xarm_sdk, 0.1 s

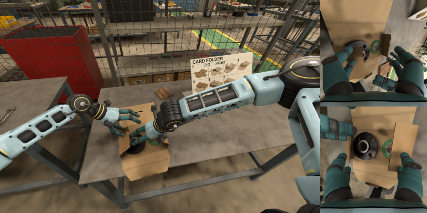R 442 -22 101, 28 34 -90, 17 -94 -30, 112, tips 19 -66 131, 19 66 131, -19 66 131, -19 -66 131. L 512 56 111, 5 -64 -76, 6 -76 64, 90, tips 18 53 131, 19 -53 131, -19 -54 131, -19 53 131. Base. Camera 134 -15 584, 70 -13 -70, -18 -98 0
right.set_servo_cartesian([441.8, -22.3, 101.0, -161.4, -18.7, 4.2])
right.set_gripper_position(850)
right.move_thumb(18.5, -66.4, 131.1)
right.move_index(18.6, 66.1, 131.3)
right.move_middle(-18.6, 66.2, 131.0)
right.move_ring(-18.6, -65.9, 131.2)
left.set_servo_cartesian([512.4, 55.7, 111.5, 139.9, 0.0, 4.3])
left.set_gripper_position(684)
left.move_thumb(18.5, 53.0, 131.5)
left.move_index(18.6, -53.0, 130.8)
left.move_middle(-18.6, -53.8, 131.2)
left.move_ring(-18.6, 53.4, 131.0)
base.move(0.0, 0.0, 0.0)

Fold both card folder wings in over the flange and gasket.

right.set_servo_cartesian([443.9, 2.9, 69.7, -178.5, -29.0, 4.2])
right.move_index(18.6, 66.3, 131.4)
right.move_middle(-18.6, 64.4, 131.7)
right.move_ring(-18.6, -65.6, 131.0)
left.set_servo_cartesian([513.6, 39.5, 94.0, 138.0, 0.1, 4.4])
left.set_gripper_position(681)
left.move_index(18.6, -52.3, 131.3)
left.move_middle(-18.6, -52.6, 130.5)
left.move_ring(-18.6, 53.3, 131.1)
base.move(0.1, 0.0, 0.0)
